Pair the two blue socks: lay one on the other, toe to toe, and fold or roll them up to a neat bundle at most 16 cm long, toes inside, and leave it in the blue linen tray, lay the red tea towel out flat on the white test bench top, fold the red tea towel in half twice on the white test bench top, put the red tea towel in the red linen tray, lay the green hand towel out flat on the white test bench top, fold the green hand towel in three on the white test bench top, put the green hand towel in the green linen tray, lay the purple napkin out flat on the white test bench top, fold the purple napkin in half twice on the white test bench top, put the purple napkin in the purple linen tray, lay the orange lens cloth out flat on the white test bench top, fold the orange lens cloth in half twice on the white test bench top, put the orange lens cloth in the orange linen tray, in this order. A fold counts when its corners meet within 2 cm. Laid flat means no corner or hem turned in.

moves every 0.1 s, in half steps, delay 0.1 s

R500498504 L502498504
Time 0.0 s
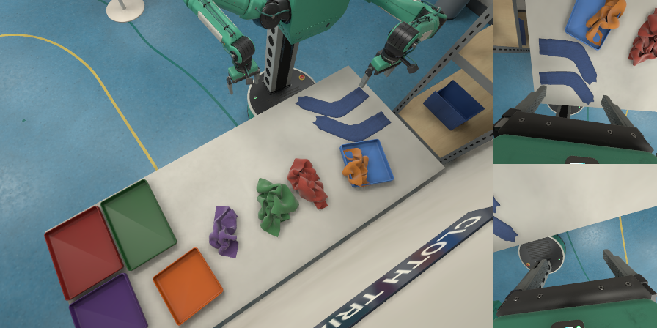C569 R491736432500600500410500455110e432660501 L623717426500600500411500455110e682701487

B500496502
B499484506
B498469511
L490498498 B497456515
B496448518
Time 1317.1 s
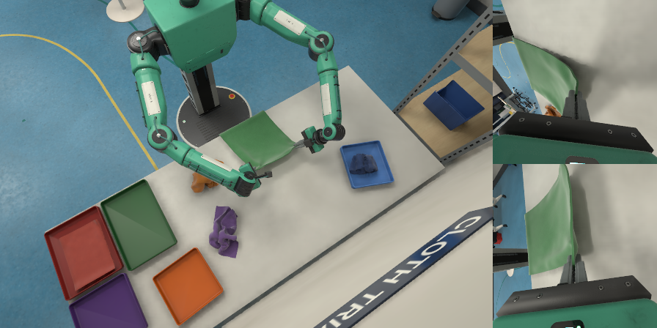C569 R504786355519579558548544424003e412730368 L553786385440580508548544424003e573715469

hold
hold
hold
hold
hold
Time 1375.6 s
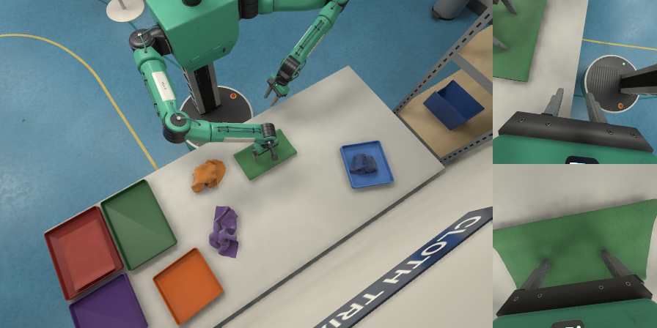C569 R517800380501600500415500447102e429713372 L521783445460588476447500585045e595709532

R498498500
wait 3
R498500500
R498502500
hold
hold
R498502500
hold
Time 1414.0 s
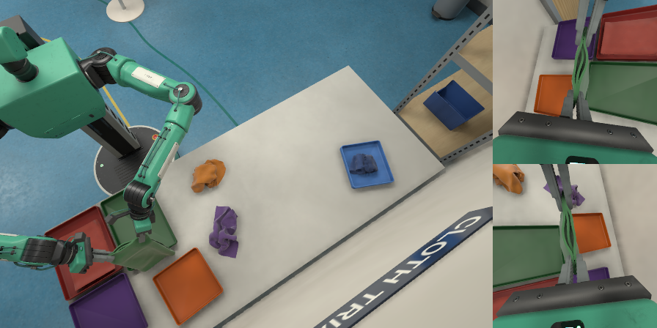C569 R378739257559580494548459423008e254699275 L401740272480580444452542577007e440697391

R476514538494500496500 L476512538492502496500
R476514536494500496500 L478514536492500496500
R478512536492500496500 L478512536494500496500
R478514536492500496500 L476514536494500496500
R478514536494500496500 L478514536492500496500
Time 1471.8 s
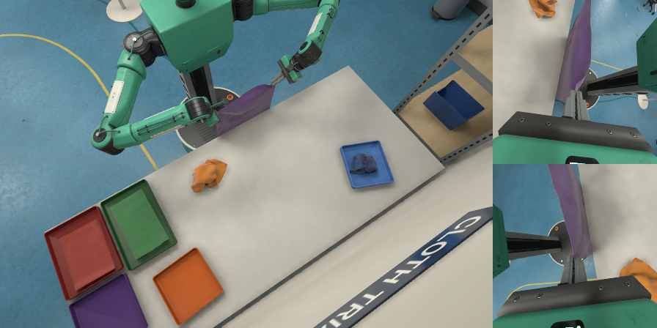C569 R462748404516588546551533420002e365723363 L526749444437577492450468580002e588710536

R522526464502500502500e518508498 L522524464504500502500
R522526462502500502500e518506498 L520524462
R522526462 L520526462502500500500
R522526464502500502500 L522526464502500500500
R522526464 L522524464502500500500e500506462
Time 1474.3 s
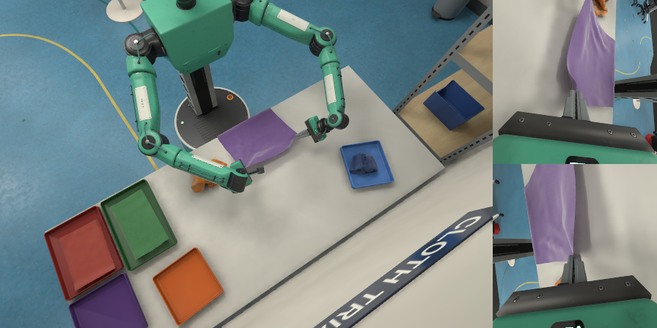C569 R492785356509583555548545425002e401735365 L555786396432573501453454575002e579726487

hold
hold
hold
hold
hold
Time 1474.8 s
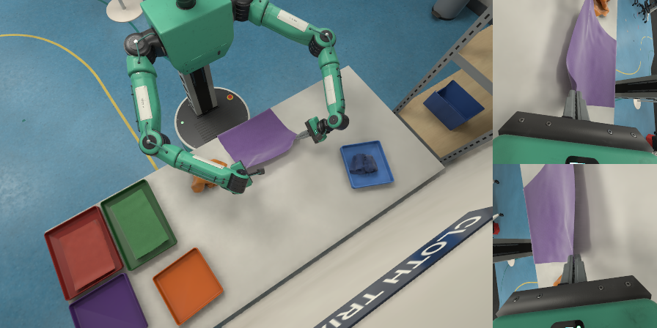C569 R492786355509583555548545424002e402735365 L556786396432573501452455575002e579727486

hold
hold
hold
hold
hold
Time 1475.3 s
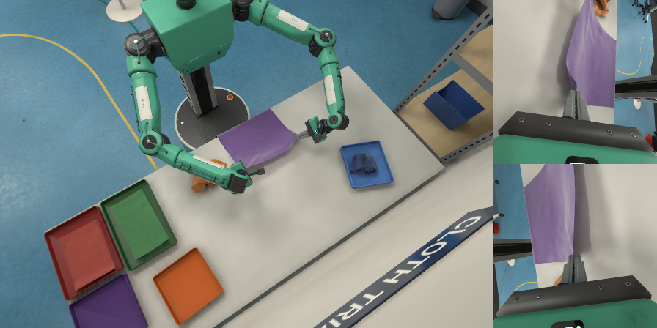C569 R492785355509583555548545424002e402735365 L556786396432573501452455575002e579727486

hold
hold
hold
R500502498 L502502498
R504508492 L506506492
R508514486e532496508 L510512484
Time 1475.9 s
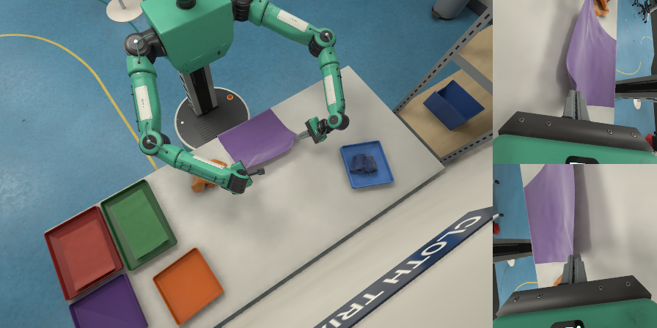C569 R492786355509583555548545424002e403736365 L556786395432573501452455575002e578727485

R512518480e538496510 L512514480
R514518480 L514516478
R512518480 L514518478
R512516480 L514516478
R512516480 L514516480
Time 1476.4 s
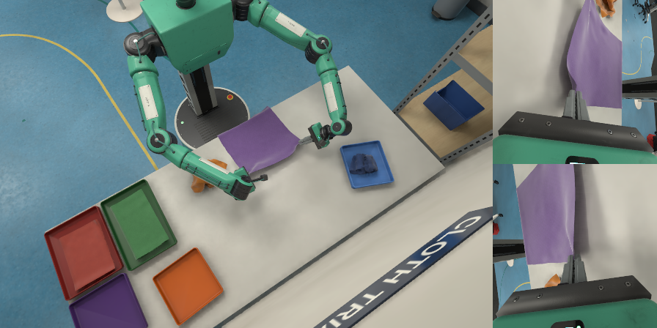C569 R496791349509583556548545425002e412735368 L560791389432573501453455575002e572730476

R512518482 L514516478
R512518480 L514518476
R510518480 L514518476
R510516480 L512516478
R508512484 L508514484
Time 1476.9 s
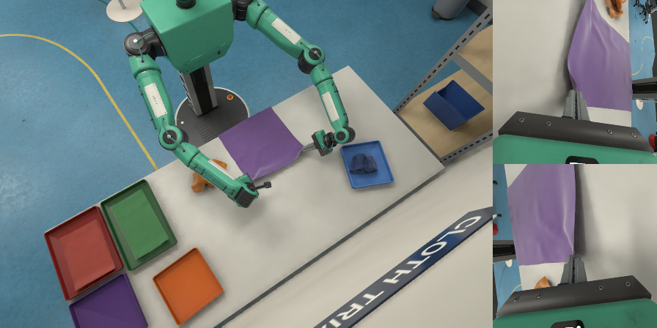C569 R500796343509583556548545425002e425735373 L565796383432573501453455575002e562733463

R506508492 L504508490
R500502498
hold
L494496508
hold
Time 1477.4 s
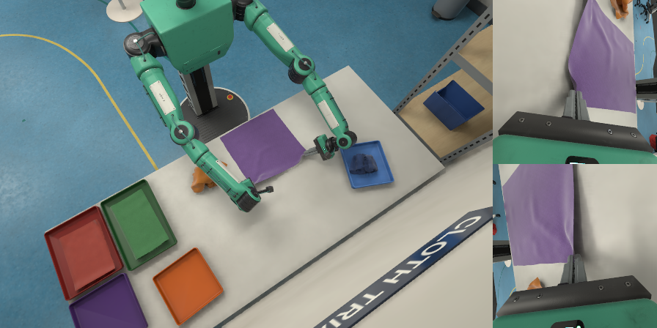C569 R502798341509583555548545425002e432734376 L567798380432573501452455575002e554734456

hold
hold
hold
R494496504500500500514 L496496506500500500514
R494496502498500498520 L498496506498500500520
R494496500496500496500 L500494504496500498500
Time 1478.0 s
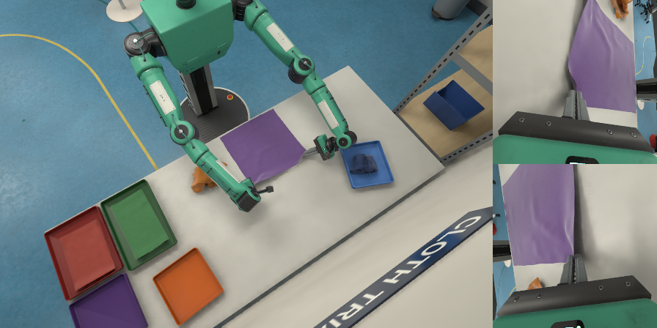C569 R502798340509583555548545424021e431734376 L567798380432573501452455576013e553734454

R492494496494500496504 L504490506492500494504
R494486492490500494500 L508486504490500494500
R494480488488500492500 L514480506488500494500
R490474482488500492500 L514474500486500492500
R490470482486500492504 L516466500486500490504e530476526
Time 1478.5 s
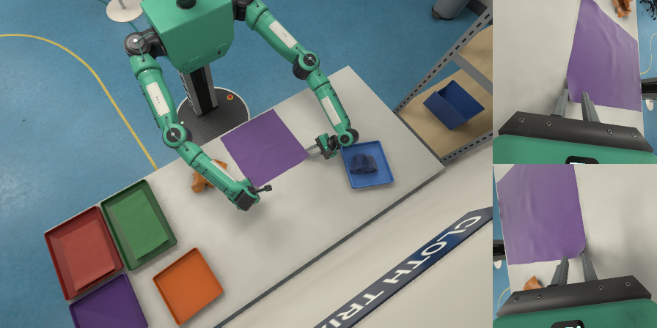C569 R501796338513586549550537422026e423734372 L570796379435576496451462579026e561732461

R496458492484500490500 L510456500486500490500e534468534
R496450502486502490500e450480478 L500448504486500490500e540468544
R490456514492502490500 L490458514490500492500
R484464520496500490503 L486470526494500492503
R478468530498502488500 L480474536498502488500
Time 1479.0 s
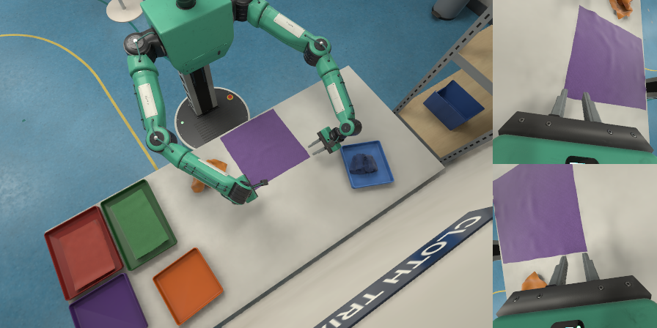C569 R499786336520590538552523418030e409730365 L571786380442580487448476582030e572724474

R472462538500502486500 L476470546500502484500
R466462546500502486500 L470468552498502484500
R466468548498502486500 L470472556498502486500e528470558
R466482552496500490500e434502498 L470484558498502492500e522478554
R464492554496500494503 L468492558496502496503
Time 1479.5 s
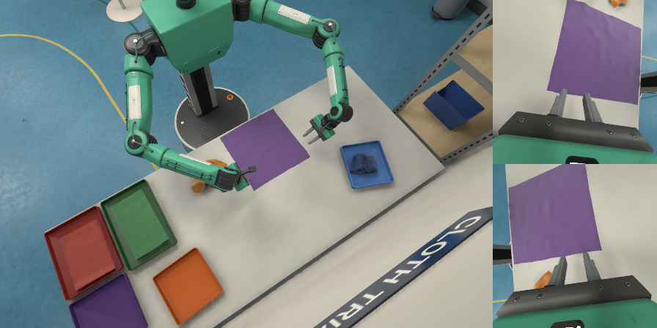C569 R492777346532588536552515416033e388731362 L565779392453587486447485583033e582717492

R462494556 L468496558496500498500
R460498558498500498500 L468496560496500498504
R462496556496500498500 L466496558496502498500
R460496556496500498500 L466498558496502498500e510494552
R462496556496498496500 L466498558496500498500e508492550
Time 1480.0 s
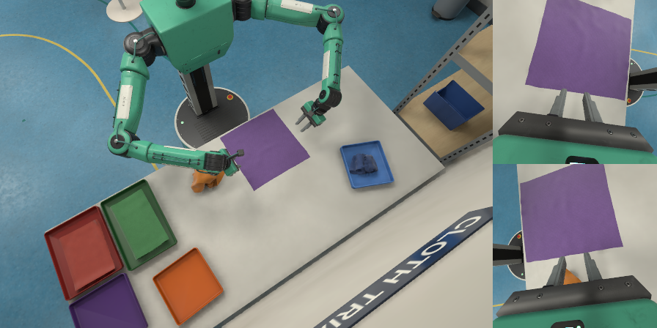C569 R482776362535588532553510415036e369732364 L556778408456588483447490584034e587714512

R462498556496498496505 L466498560496500498500e506496552
R462500556 L466498560496500498500e506498554
R462502556498500498500e460502508 L466500560496500498500e504498552
R464506556496500498500e462500508 L466502560496500498500
R464506556e464496510 L466502558496500498503
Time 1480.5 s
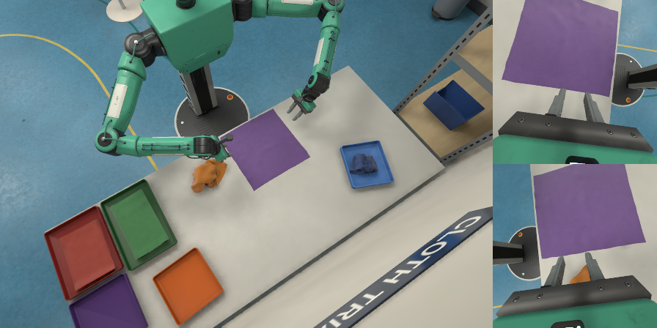C569 R472776377537588529553505415041e357731366 L547778424458588479447495584037e589713527

R464516556498500498500 L464510558
R464514554 L462508554498502500500
R464514556498500498500 L462510556498502498500
R464514558 L464510556498500498500
R464514556498498498500 L464510558
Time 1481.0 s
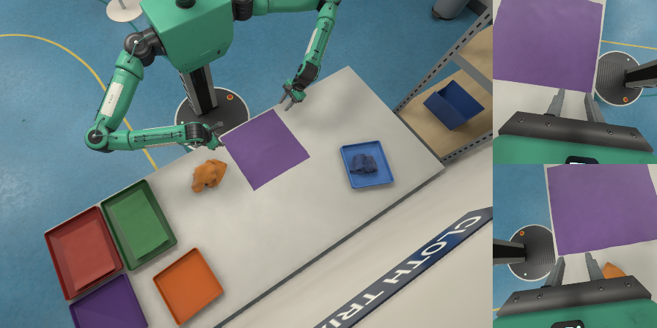C569 R463780390539588527553502415041e349733369 L538781438459588477447498585040e588714538

R464516554 L466510558498500500505
R470512544498500500500 L470508546
R478506534498500500500 L478504534498500498500
R488502518 L488502518498500498497
Le500494500
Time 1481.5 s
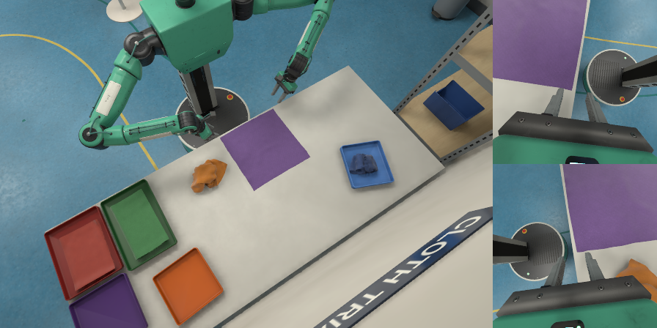C569 R455783403540588525553500415041e342734372 L531783450460588475447500584045e586715548

hold
hold
hold
hold
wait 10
R496506510498500498500 L494506508
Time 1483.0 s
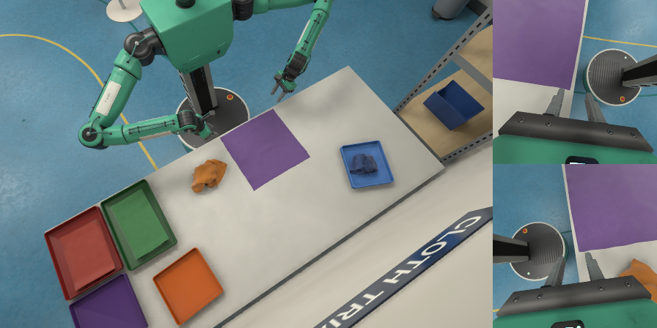C569 R455784404539588525553500416041e342734372 L530783451461588475447500585042e586714549

R492516518496500498500 L490516518498500498500
R488524528494500496500 L486524528494500496500
R486532536494500496500 L482532532492500496500
R486538536492500494500e490514510 L482538532492500494500
R488540528488500492500 L484540526490500494500
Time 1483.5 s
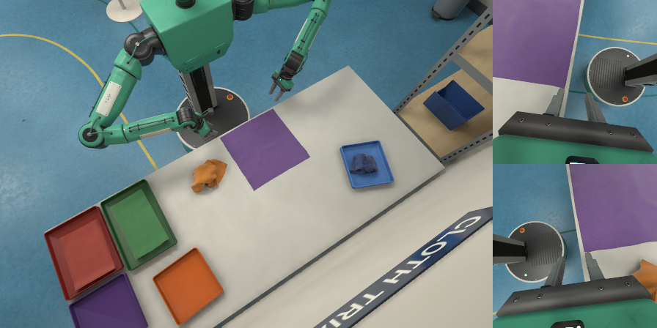C569 R453790410542588521553495416041e340737374 L527790457463588471447505585042e585716554

R490544522486500492500 L484544520486500492500
R492548518484500490500 L486548514484500490500
R494546516482500488500 L488546510482500488500
R494540512482500488505 L490542508482500488504
R496530508478500486500 L492530508478500486500
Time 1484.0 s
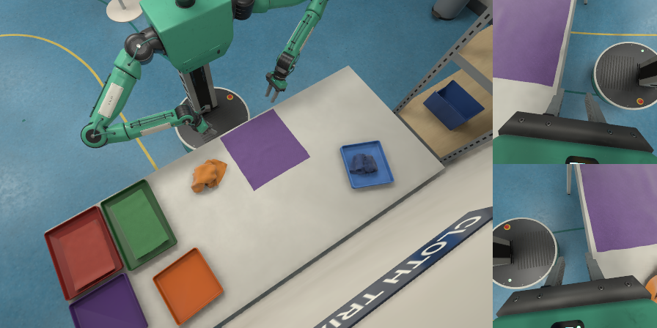C569 R451801415549587510553480417041e337743378 L524801461470587460448520583042e584719557

R498522504474500484503 L496520506474500484500
R498514504472500482500 L498512504472500482500
R498510502472500482500 L500510502472500482500
R500508500472502482500 L500508500470500482500
R500508500470502482500 L500508500470500482500
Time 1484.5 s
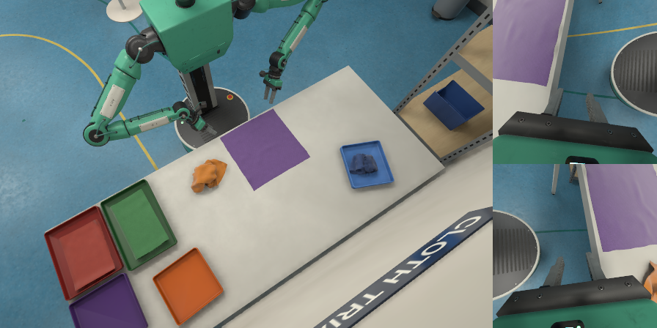C569 R450807416562577489547452426044e331752386 L523807462483578439453548574046e581724563

R500506500470500482500 L500506500472500480500
R500504500472500482504 L500504500472500480505
R500502498472500482500e486522524 L500502498470500482500
R500500498472500482503 L500498496470500482500
R500496498470500480500 L502496496470500482500e496520498
